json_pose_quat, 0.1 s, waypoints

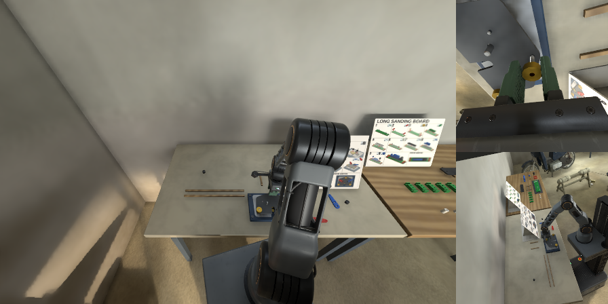R 381 -180 951, 0 0 -100, 95 -33 0, 25. Base. Camera 20 145 1615, 71 -19 -68, -26 -97 0
{"arm": {"position": [0.381, -0.180, 0.951], "rotation": [0.001, -0.814, -0.580, 0.001], "gripper": 0.025}, "base": [0.000, 0.000, 0.000]}

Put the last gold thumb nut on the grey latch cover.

{"arm": {"position": [0.383, -0.178, 0.943], "rotation": [-0.001, -0.816, -0.577, 0.001], "gripper": 0.000}, "base": [0.000, 0.000, -0.001]}
